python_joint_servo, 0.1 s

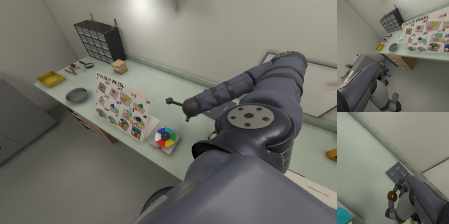R joints 61 89 -101 139 28 -89 133, 308 -422 149, 0 0 -100, 36 -93 0, 16, tips 17 25 107, 17 67 107, 6 45 63, -10 42 57, -22 41 52. L joints 68 61 -57 120 68 -75 32, 511 220 337, 0 0 -100, -92 39 0, 31, tips 16 -15 107, 16 -79 108, 6 -44 74, -10 -40 66, -21 -39 59. Torso joints 799. Head -45 52. Camera 103 -53 703, 44 -43 -79, -71 -71 0
right.servo_j([1.061, 1.549, -1.761, 2.421, 0.488, -1.560, 2.318])
right.gripper.move(0.016)
right.move_thumb(0.017, 0.025, 0.107)
right.move_index(0.017, 0.067, 0.107)
right.move_middle(0.006, 0.045, 0.063)
right.move_ring(-0.010, 0.042, 0.057)
right.move_little(-0.022, 0.041, 0.052)
left.servo_j([1.188, 1.073, -0.999, 2.092, 1.190, -1.308, 0.557])
left.gripper.move(0.031)
left.move_thumb(0.016, -0.015, 0.107)
left.move_index(0.016, -0.079, 0.108)
left.move_middle(0.006, -0.044, 0.074)
left.move_ring(-0.010, -0.040, 0.066)
left.move_little(-0.021, -0.039, 0.059)
torso.move(0.799)
head.move(-0.785, 0.908)

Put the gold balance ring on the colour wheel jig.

right.servo_j([1.048, 1.341, -1.733, 2.436, 0.536, -1.743, 2.438])
right.gripper.move(0.001)
right.move_thumb(0.017, 0.030, 0.104)
right.move_index(0.018, 0.060, 0.105)
right.move_ring(-0.011, 0.042, 0.056)
right.move_little(-0.021, 0.041, 0.052)
left.servo_j([1.187, 1.074, -0.998, 2.091, 1.191, -1.307, 0.556])
left.gripper.move(0.032)
left.move_index(0.015, -0.079, 0.108)
left.move_ring(-0.010, -0.041, 0.066)
